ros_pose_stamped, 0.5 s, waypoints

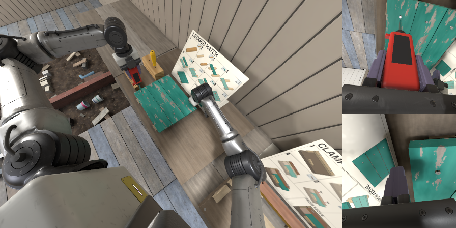R 555 143 102, 28 13 -95, -94 26 -24, 0. L 382 435 273, -3 -13 -99, 96 -26 0, 42. Base. Head 41 68. Camera 203 38 708, 28 25 -93, 66 -75 0
right_pose: {position: {x: 0.5547, y: 0.1426, z: 0.1021}, orientation: {x: -0.607, y: 0.779, z: -0.033, w: 0.153}}
right_gripper: {position: 0.0000}
left_pose: {position: {x: 0.3819, y: 0.4346, z: 0.2731}, orientation: {x: 0.793, y: 0.605, z: -0.052, w: 0.041}}
left_gripper: {position: 0.0418}
base: {forward: 0.0000, left: 0.0000, turn_left: 0.000}
head: {pan: 0.719, tilt: 1.183}

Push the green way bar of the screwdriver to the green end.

right_pose: {position: {x: 0.5574, y: 0.1567, z: 0.0714}, orientation: {x: -0.607, y: 0.779, z: -0.035, w: 0.155}}
left_pose: {position: {x: 0.3818, y: 0.4341, z: 0.2739}, orientation: {x: 0.793, y: 0.605, z: -0.052, w: 0.042}}
left_gripper: {position: 0.0305}
base: {forward: 0.0001, left: 0.0000, turn_left: 0.000}
